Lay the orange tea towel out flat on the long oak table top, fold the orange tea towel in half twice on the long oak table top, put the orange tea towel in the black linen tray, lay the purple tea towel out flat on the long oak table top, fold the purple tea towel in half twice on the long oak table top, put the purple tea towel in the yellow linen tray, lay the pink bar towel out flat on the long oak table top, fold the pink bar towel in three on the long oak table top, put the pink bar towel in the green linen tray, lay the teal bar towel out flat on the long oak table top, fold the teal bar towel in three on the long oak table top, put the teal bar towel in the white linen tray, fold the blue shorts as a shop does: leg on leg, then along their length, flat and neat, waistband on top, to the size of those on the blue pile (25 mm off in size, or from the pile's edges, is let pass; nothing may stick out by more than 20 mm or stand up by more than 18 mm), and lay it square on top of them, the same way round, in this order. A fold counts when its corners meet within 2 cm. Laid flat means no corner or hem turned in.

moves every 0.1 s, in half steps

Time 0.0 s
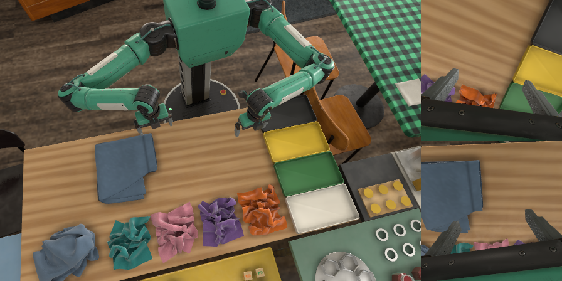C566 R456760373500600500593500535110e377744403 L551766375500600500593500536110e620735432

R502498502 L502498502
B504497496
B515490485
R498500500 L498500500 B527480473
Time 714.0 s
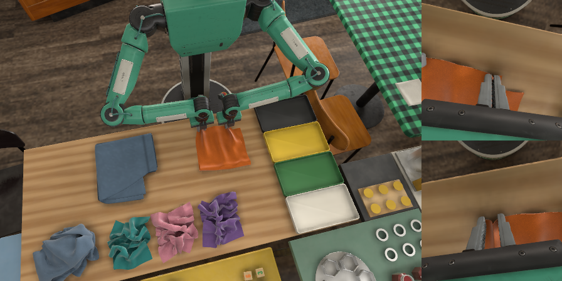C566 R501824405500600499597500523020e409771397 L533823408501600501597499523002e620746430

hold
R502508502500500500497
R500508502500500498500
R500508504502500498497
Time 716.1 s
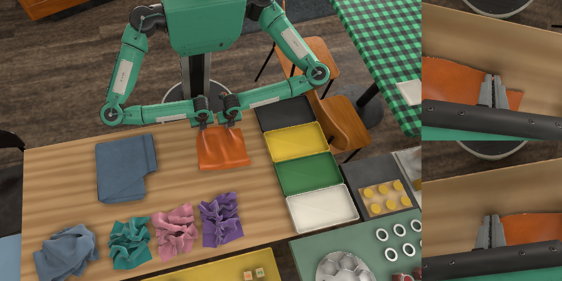C566 R501824405502600500597498523002e408771397 L533823408499600501597501524003e621746430

R500480500500500496500 L504490500498500504500
R500480500500500496500 L504490500498500504500
R502478500500500496504 L504488498498500504500
R503470494497500494500 L505478494496500504500
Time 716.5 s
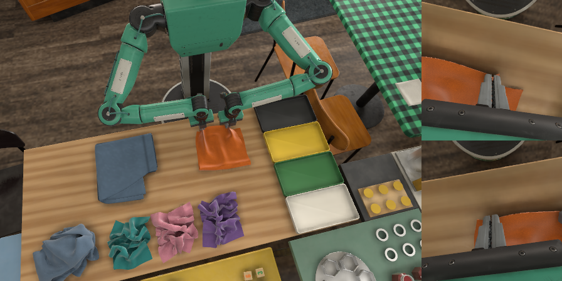C566 R502820404505600501597495524002e407770397 L534821408495600500597505524003e623745432

R503462490495500491500 L503466490491500505500
R503460488493500491500 L503460488489500505500
R503460488493500491500 L505460488487500505500
R503462488493500491500 L503462488489502505500e515476508
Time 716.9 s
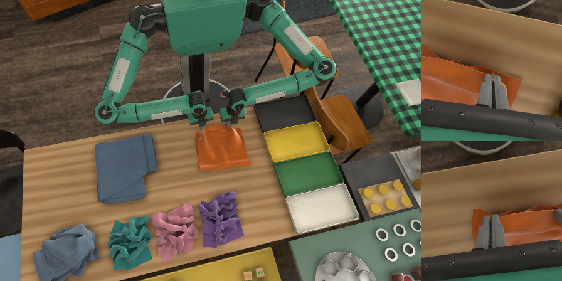C566 R503812402512599497597490524002e404766396 L534813405492599493597510523003e627742434

R503464490493500491500e490492501 L503466488489500505500
R501476494495500493500 L503478492494500503500
R500492500
hold
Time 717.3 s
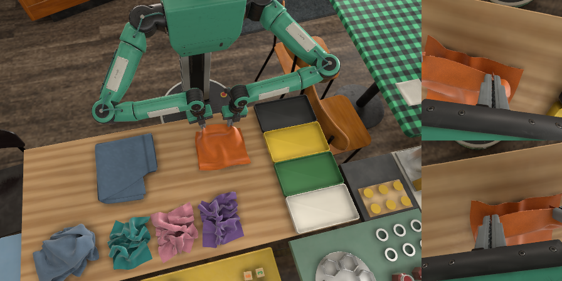C566 R503807400516598493596486525002e403765397 L535808403489599488597514522003e629739435

hold
hold
hold
hold
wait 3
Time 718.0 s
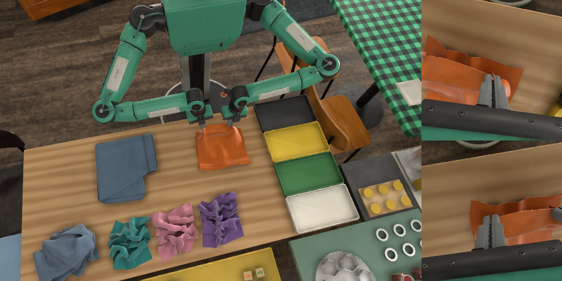C566 R503807400516598493596486525002e403765396 L535809403489599488597513522003e629739435

R503486490 L502486496498500500500
R504472478498500500500 L505472488
R507468475 L508466483498500500500
R506470477498500500500 L508470485
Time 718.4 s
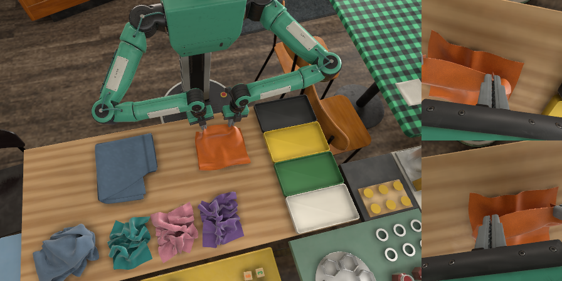C566 R504803396516598493596486525002e404763395 L536804401489599487597514522003e629736435

R506470477 L508470485498500498500
R506470477498500500500 L506470484
R504468476 L506470484498500500500
R504468476496500500500 L505470486498500500500
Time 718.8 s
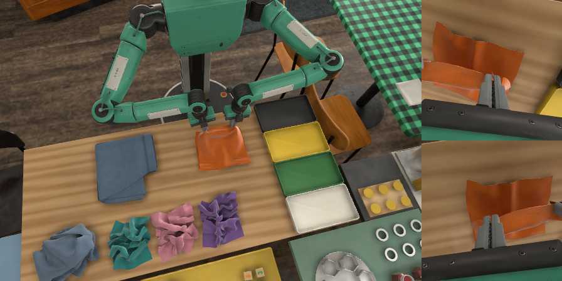C566 R506797391517598492596486525002e405759393 L537798397489598486597514522003e630733435

R506468477 L506468484
R508470477 L508468483498500498500
R507472475 L508470477
R505474472 L511474473500500500500
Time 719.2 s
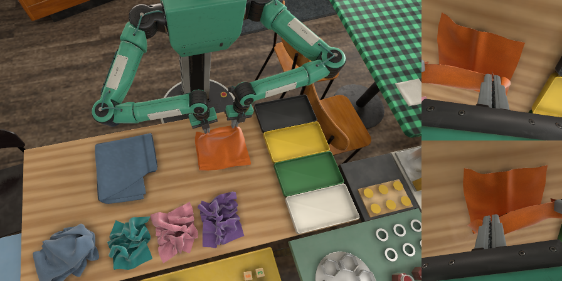C566 R507791385517598491596486525002e407756390 L538792392490598485597513522003e630729434

R505476470502502500500 L509476471502500500500
R507476471 L509476471504500500500
R507476471502500502500 L509476473
R507476471502500502500 L509476471502500500500
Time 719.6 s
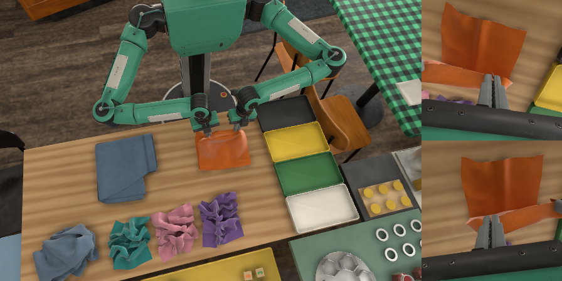C566 R509786379517598492596486525002e410752389 L540787386489599487597514522003e629727434

R507476471502500502500 L509476471502500500500
R507474469502500500500 L507476471502500500500
R507474471502500500500 L507478473502500500500
R507474471502500500500 L507478473502500500500
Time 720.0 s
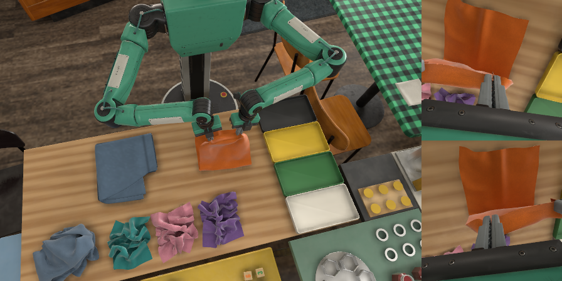C566 R511781372516599494596486524002e412749387 L541782379489599489597514522003e628724432

R507476469504500502500 L509478471502500500500
R507478467 L509478469504500500500
R507480469502500500500 L509480467504500500500
R505478468502500500500 L509480469504500500500
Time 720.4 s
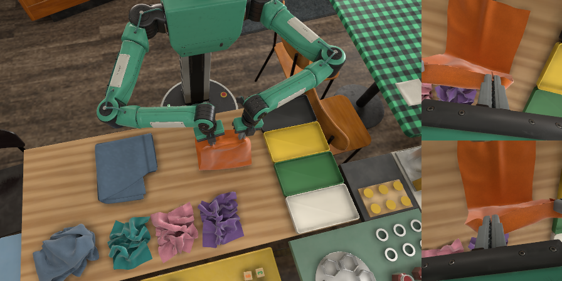C566 R513776365515599497596486524002e416746385 L543778372488599491596514523003e626723431

R505478466504500502500e511494495 L507480469e485486488
R507478467 L507478469502500500500
R507476467504502502500 L509478469504500500500
R507476467 L509478469504500500500
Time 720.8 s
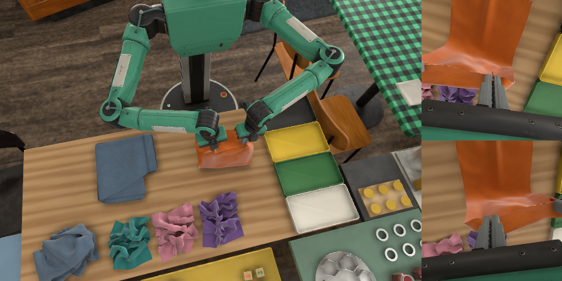C566 R514772357514599500596486523002e421743383 L545773364487599494596514523003e623720428

R507480469502500500500 L509478469504500500500
R507480471502500500500 L509478469
R507478469504500500500 L509480469502500500500
R507480467 L509480469504500500500
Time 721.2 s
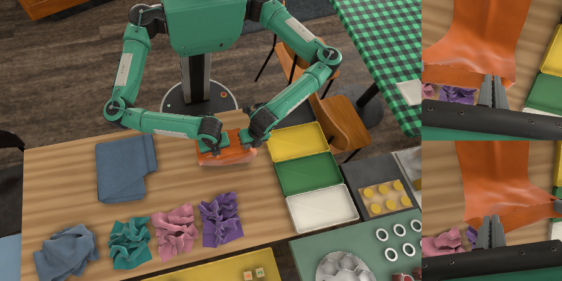C566 R516768350514599503596486523002e425740381 L547769357487599497596514523003e619719426

R507486467 L509486467
R506490464500500502500 L511492465
R506492464 L512494463
R506492464 L512494463
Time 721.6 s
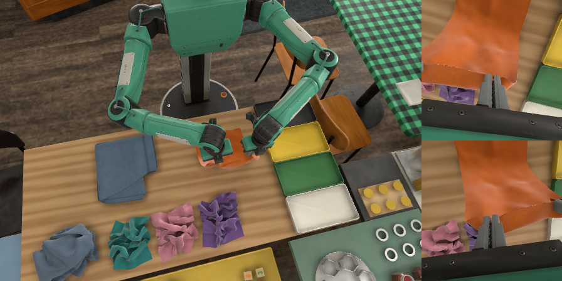C566 R518765342514599504596486523002e430737380 L549767349486599498596514523003e614718423

R506494462 L512494463
R508494463 L510494465
R510494463 L510494465
R510494463 L510494463
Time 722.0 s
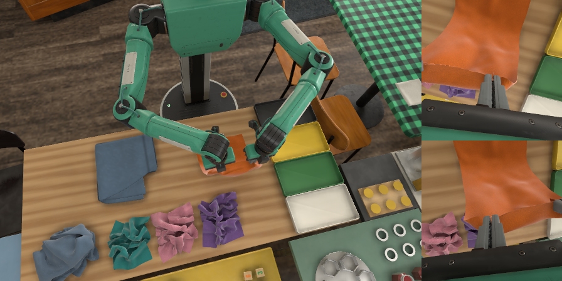C566 R520765334514599504596486523002e436734380 L550766341486599498596514523003e609718420

R508494463 L512494463
R508496465 L509496467
R505508474 L508510477
R503524486 L505524488
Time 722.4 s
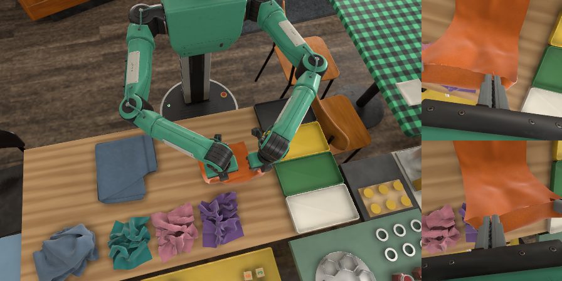C566 R521765326513599504596486523002e442732379 L552767333486599498596514523003e603718417

R503534492 L505534494
R501534492 L505536494
R501534492 L505536494
R501532490 L503532492
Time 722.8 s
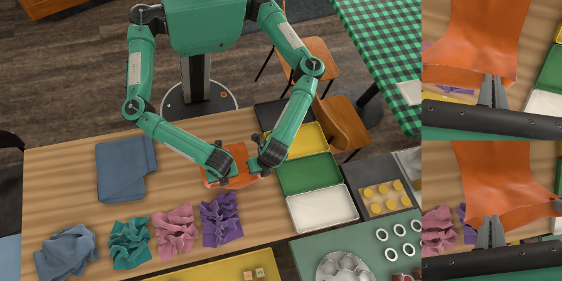C566 R522772324514599504596486523002e443735380 L553774331486599498596514524003e602722416

R501520494 L502520496
L502508502
hold
hold
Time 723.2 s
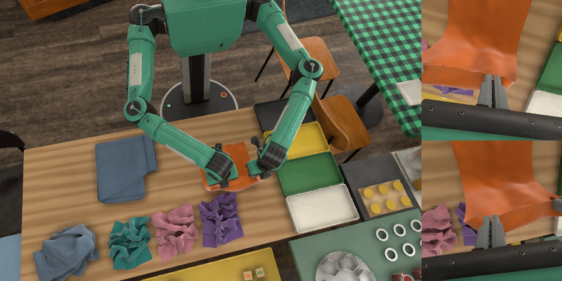C566 R523775323513599503596486523002e444736380 L553777330486599498596514523003e601723416

hold
hold
hold
R495498514498500500500 L499498514498500498500
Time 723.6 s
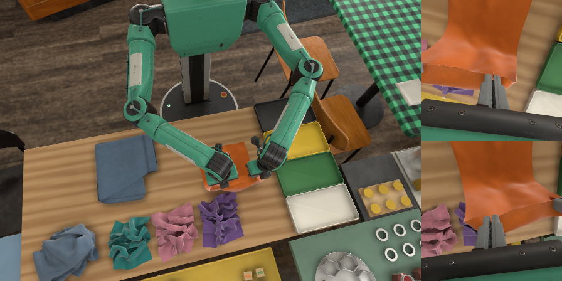C566 R523775323513599503596486523002e444736380 L553777330486599498596514523003e601723416

R491498525496500500500 L496498524496500498500
R489498531494500499500 L495498530494500499500
R489498531 L495498532494500499500
R491498529496500498500 L495500530496500498500
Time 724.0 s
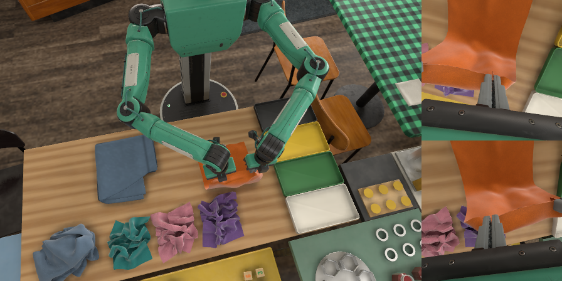C566 R521775329514599500596486524002e438737380 L552777336487599494596514523003e607723419

R491498529496500498500 L495500530496500498500
R489502533494502499500 L493502533496500500500
R488506537e477520506 L494504536496500500500
R490506537496500500500 L494508540496500498500
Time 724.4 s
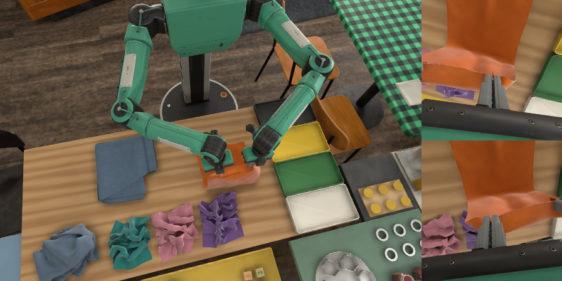C566 R519776335515599497596486524002e431740381 L550778342488599491596514522003e613723422

R490506535496500500500 L494508540496500498500
R490506537494500499500 L492508539496500498500
R490506537 L492506537496500498500
R488506537496500500500 L492504537496500500500
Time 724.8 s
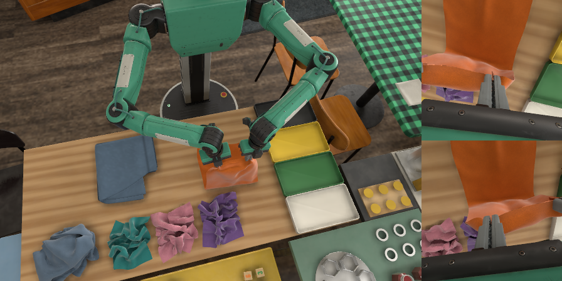C566 R518777343516598493596486524002e426743382 L548779350489599488597513522003e617723424

R488506537496500500500 L494504540496500500500
R490506537496500500500 L494506540496500498500
R490508537496500500500 L494508538496500498500
R489512535496500500500 L492512537496500500500
